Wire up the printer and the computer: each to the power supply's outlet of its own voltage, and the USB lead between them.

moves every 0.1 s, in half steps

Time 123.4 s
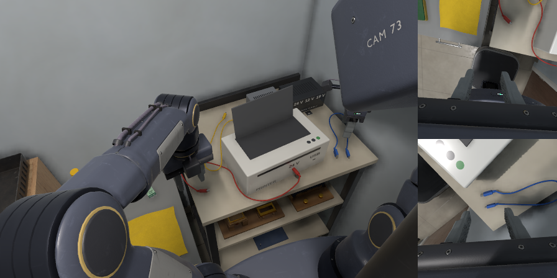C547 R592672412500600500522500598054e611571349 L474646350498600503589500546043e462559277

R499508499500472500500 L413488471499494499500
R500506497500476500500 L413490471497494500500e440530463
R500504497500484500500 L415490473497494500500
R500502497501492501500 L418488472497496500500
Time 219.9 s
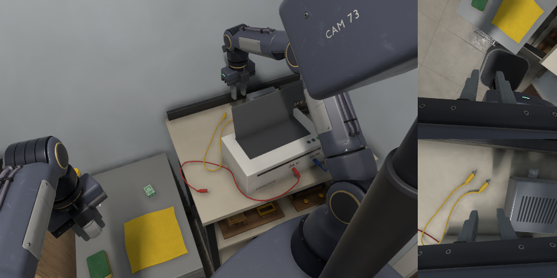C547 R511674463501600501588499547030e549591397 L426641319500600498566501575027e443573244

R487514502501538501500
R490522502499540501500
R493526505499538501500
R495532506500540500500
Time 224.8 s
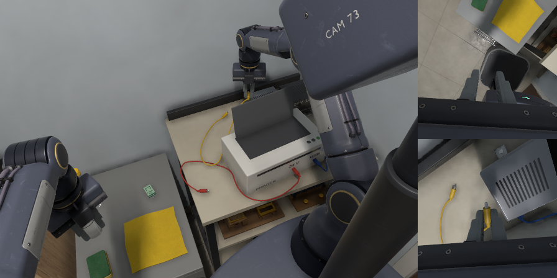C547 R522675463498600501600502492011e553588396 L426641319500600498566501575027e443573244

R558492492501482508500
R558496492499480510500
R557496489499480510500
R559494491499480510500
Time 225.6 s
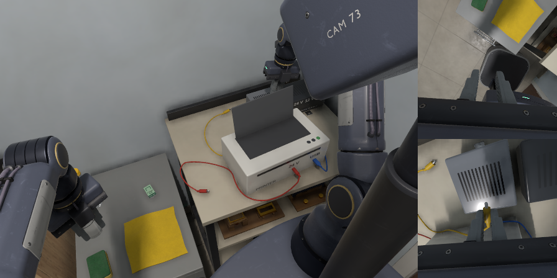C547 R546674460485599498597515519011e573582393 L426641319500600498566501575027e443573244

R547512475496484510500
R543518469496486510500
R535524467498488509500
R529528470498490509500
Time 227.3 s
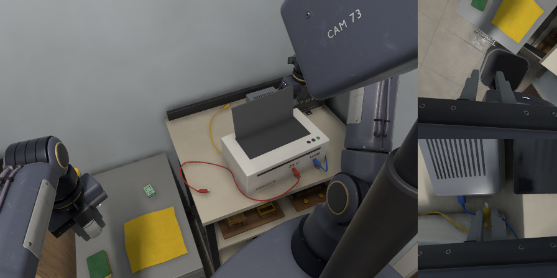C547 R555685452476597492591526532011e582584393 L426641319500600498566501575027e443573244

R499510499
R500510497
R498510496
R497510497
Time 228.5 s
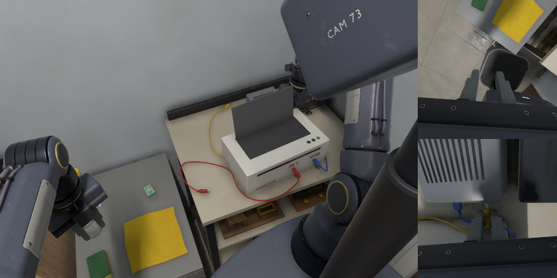C547 R553693452476597492591526532011e581587396 L426641319500600498566501575027e443573244

R497510497
R499508499
R499508499
hold
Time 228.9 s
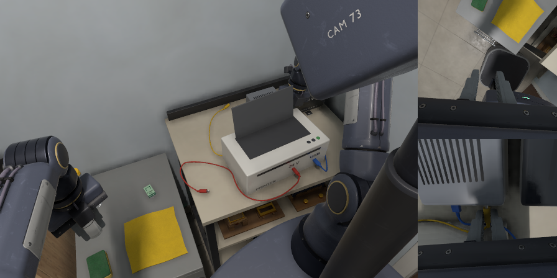C547 R553695452476597492591525532011e581588397 L426641319500600498566501575027e443573244

hold
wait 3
R499500499
R497500500
hold
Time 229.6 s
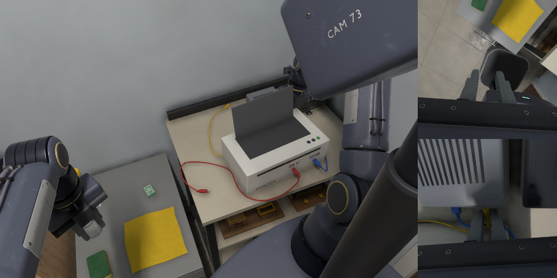C547 R552695452476597492591525532011e580589397 L426641319500600498566501575027e443573244

R499498501
hold
R499498501
hold
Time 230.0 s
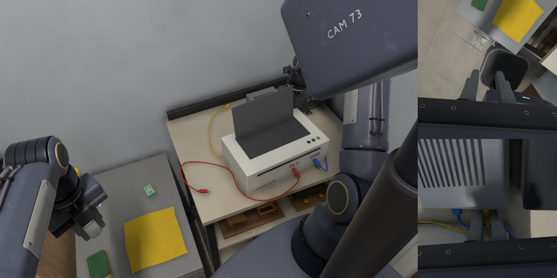C547 R552695452476597492591525532011e580589398 L426641319500600498566501575027e443573244

R499498501
hold
R500500503499500499500
hold
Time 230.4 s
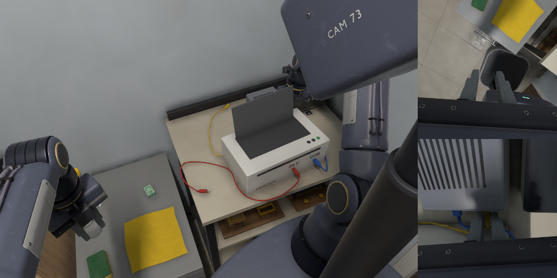C547 R552695453476597492592525531011e580590398 L426641319500600498566501575027e443573244

R500498503500500500500
hold
R499498501
R499498501
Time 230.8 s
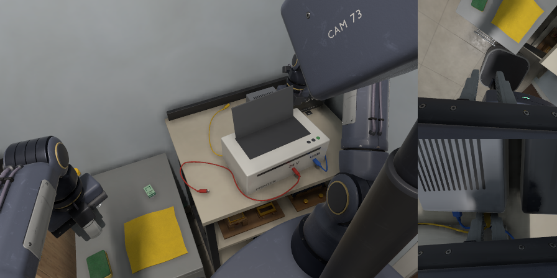C547 R552695453476597492592525531011e580590398 L426641319500600498566501575027e443573244

hold
R497500503
hold
R497500503
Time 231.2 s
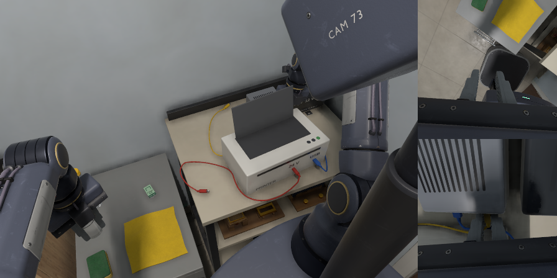C547 R552695454476597491592525531011e579590399 L426641319500600498566501575027e443573244

R497500503
R498500506
hold
R496498504
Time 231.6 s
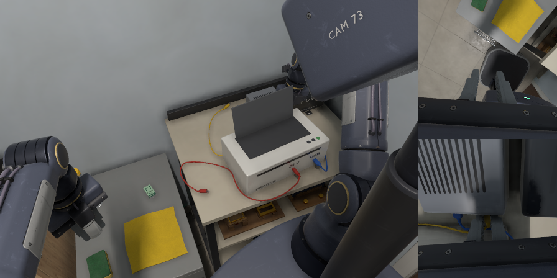C547 R552695454476597491591525531011e579591399 L426641319500600498566501575027e443573244

R498498506
hold
R496498507
hold
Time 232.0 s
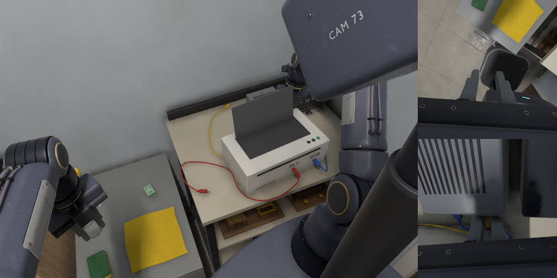C547 R552695454476597491592525531011e579591399 L426641319500600498566501575027e443573244

R495498509
hold
R496498510
hold
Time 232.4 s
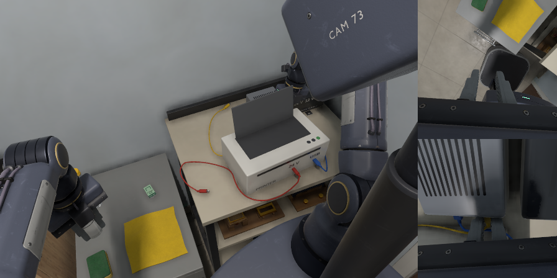C547 R551695455476597491592525531011e579591399 L426641319500600498566501575027e443573244

R496498507
R496498507
R495498509
hold
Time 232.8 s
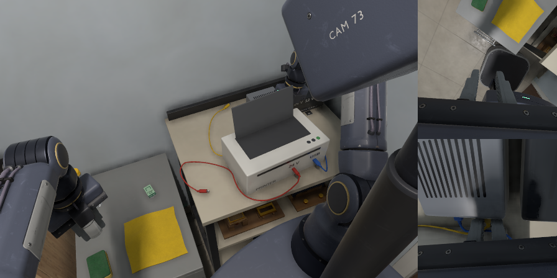C547 R551695455477597490592525531011e579592400 L426641319500600498566501575027e443573244

R495498509
R495498512
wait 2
R495500514
hold
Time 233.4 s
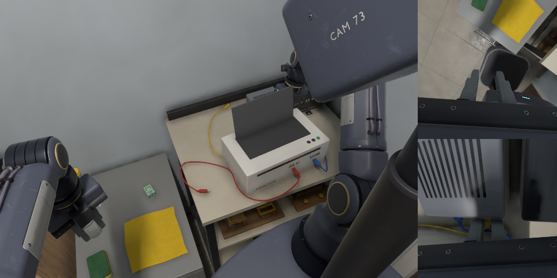C547 R551695455477597490591525532011e578592400 L426641319500600499566501575027e443573244

R500500500500500500500
R500500500503500500500
hold
hold
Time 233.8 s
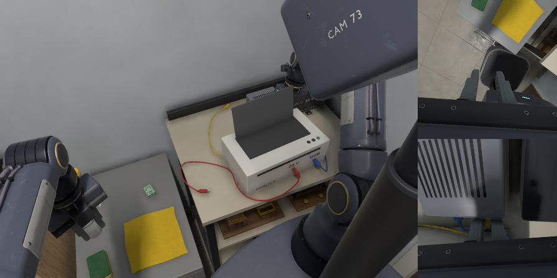C547 R551695455477597490591525532011e578592400 L426641319500600498566501575027e443573244

hold
hold
R499498501501502501500
R499498501503502503500
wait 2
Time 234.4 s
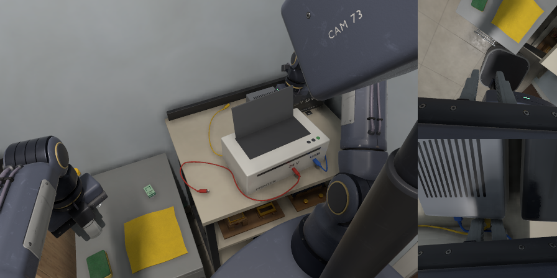C547 R551695455476597491591526531011e579591399 L426641319500600498566501575027e443573244

R499498499
hold
hold
hold
R500498497
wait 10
R501498496
hold
hold
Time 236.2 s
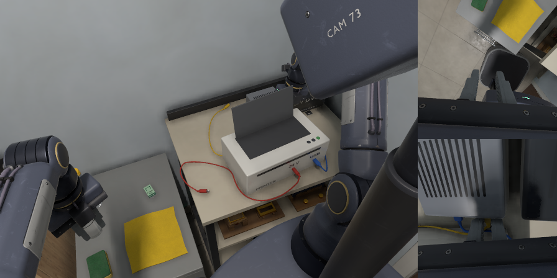C547 R551695455476597492592526531011e579591399 L426641319500600498566501575027e443573244

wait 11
R500498497500500500516
hold
hold
hold
hold
hold
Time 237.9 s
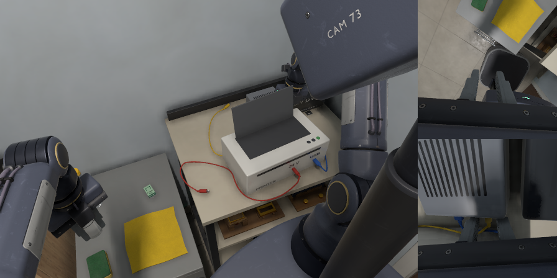C547 R551695455476597492591526531027e579591399 L426641319500600498566501575027e443573244

R501496499
R506482500
R510466501
R513452503
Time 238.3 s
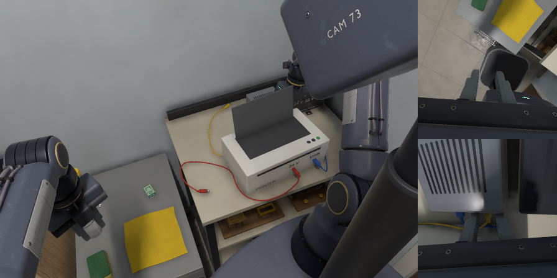C547 R552691455476597492591526531027e580589398 L426641319500600498566501575027e443573244

R513444503
R513446503
R511454502
R507476498
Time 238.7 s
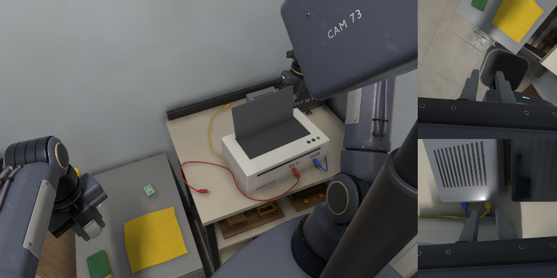C547 R555681456476597492591526531027e581585394 L426641319500600498566501575027e443573244

R503490500
hold
hold
R514486494501500496500
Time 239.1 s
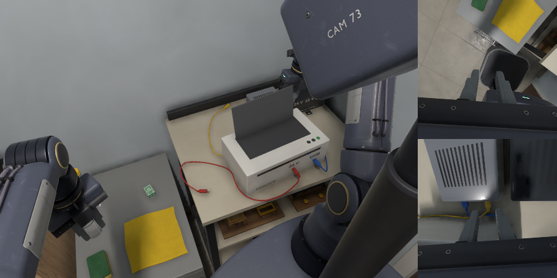C547 R555681456476597492592525531027e581585394 L426641319500600498566501575027e443573244

R528472490504502493504
R544454486504506490500
R555446480505508488500
R558446471505512486500
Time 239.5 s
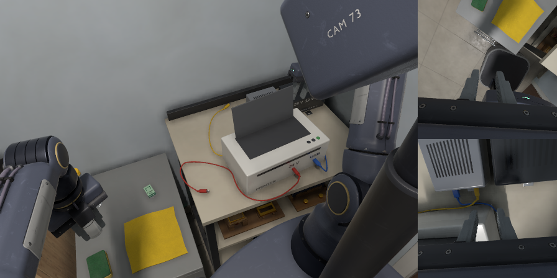C547 R564671453483598496594517528031e583579388 L426641319500600498566501575027e443573244

R550456459505516486500
R539470441502522486500
R532480424502528486500
R529486416501532487500
